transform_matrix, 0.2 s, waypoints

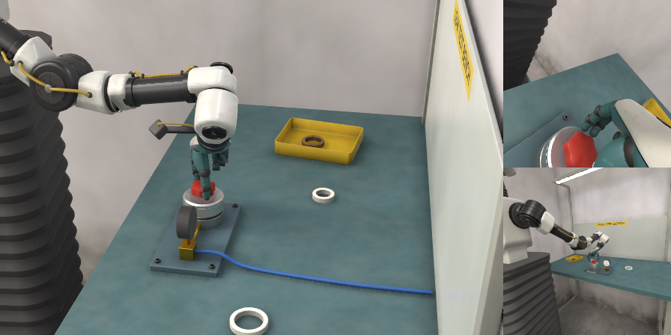R 537 -267 949, 0 0 -100, -24 97 0, 56, tips 15 11 125, 24 82 126, 6 82 125, -10 40 66, -22 39 59. Base. Camera 698 -1534 1679, -5 88 -48, 100 5 0
matrix: -0.971 -0.237 0.003 0.537 -0.237 0.971 0.003 -0.267 -0.003 0.002 -1.000 0.949; gripper: 0.056; thumb: 0.015 0.011 0.125; index: 0.024 0.082 0.126; middle: 0.006 0.082 0.125; ring: -0.010 0.040 0.066; little: -0.022 0.039 0.059
base: 0.000 0.000 0.000

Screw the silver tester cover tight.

matrix: -0.972 -0.233 0.002 0.536 -0.233 0.972 0.001 -0.268 -0.002 0.001 -1.000 0.949; middle: 0.006 0.083 0.125
